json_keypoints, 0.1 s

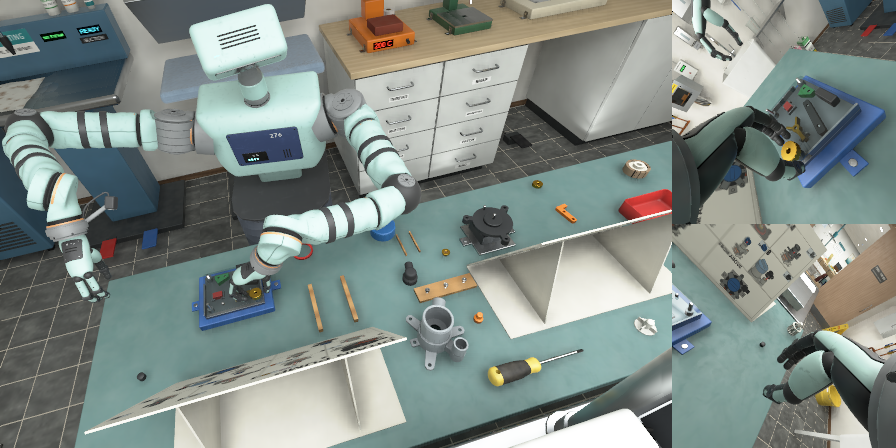R 528 -318 154, 0 0 -100, 99 17 0, 35, tips 12 16 105, 18 63 105, 3 63 106. L 526 -35 58, 0 1 -100, -12 99 1, 36, tips 13 -15 104, 17 -63 105, 3 -63 105. Base. Camera 973 164 738, -67 0 -74, 9 99 -8
{"right": {"points": [528.6, -317.7, 273.7, 501.1, -322.8, 153.8, 555.5, -313.5, 153.6], "thumb": [12.4, 15.5, 104.7], "index": [17.9, 63.1, 105.2], "middle": [3.3, 63.4, 105.6]}, "left": {"points": [526.4, -35.9, 178.3, 523.0, -7.0, 58.6, 529.4, -62.2, 58.0], "thumb": [12.9, -15.1, 104.5], "index": [17.4, -63.3, 105.5], "middle": [3.3, -63.1, 105.4]}, "base": [0.0, 0.0, 0.000]}

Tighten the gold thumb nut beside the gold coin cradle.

{"right": {"points": [528.8, -317.9, 273.6, 501.3, -322.9, 153.7, 555.6, -313.8, 153.5], "thumb": [12.5, 15.3, 104.7], "index": [17.9, 63.2, 105.2], "middle": [3.3, 63.5, 105.5]}, "left": {"points": [527.4, -35.2, 178.4, 513.3, -10.9, 58.4, 541.0, -59.0, 58.3], "thumb": [13.1, -14.6, 104.5], "index": [17.4, -62.5, 105.4], "middle": [3.3, -63.6, 105.3]}, "base": [0.0, -0.1, 0.000]}
